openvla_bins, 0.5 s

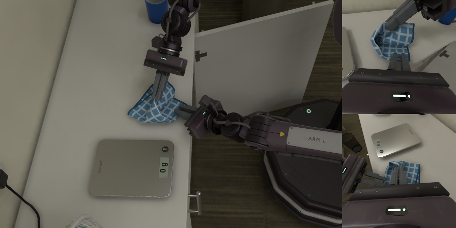R -40 -53 1153, -26 96 14, -92 -29 28, 2. L 29 -10 1187, -68 -22 70, 62 -68 38, 11. Camera 1734, -8 -54 -84

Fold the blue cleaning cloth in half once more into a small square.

142 140 133 129 135 139 0 128 129 130 128 128 128 25
